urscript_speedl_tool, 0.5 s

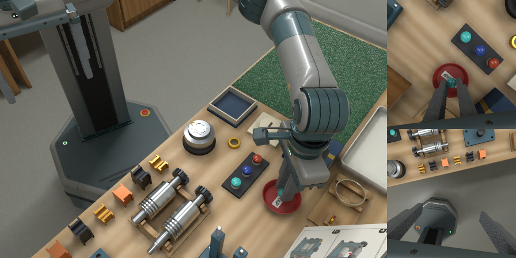R -259 430 451, 0 100 0, -89 0 -47, 128. L 198 659 356, -1 100 0, -16 0 99, 20. Base. Camera 698, 0 78 62, 100 0 0

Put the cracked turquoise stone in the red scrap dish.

speedl(in_tool([0.000, 0.000, 0.000, 0.00, 0.00, 0.00]), a=5) # right
rq_move(0) # right
speedl(in_tool([0.003, 0.002, 0.024, 0.00, 0.00, 0.00]), a=5) # left
rq_move(255) # left
set_base([0.000, 0.000, 0.000])
